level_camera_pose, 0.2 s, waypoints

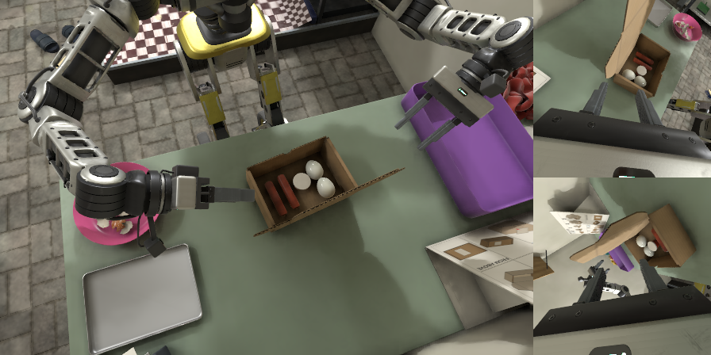R -29 477 143, 87 47 12, -49 85 21, 60. L 316 484 280, -55 71 -44, -68 -8 73, 50. Base. Camera 1498, 4 94 35, 100 -4 0
R493619286587547512451585521060 L579621320445571456432492573050 B500500500

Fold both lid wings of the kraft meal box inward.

R490617283592540507461583540060 L580620313436568464447494585050
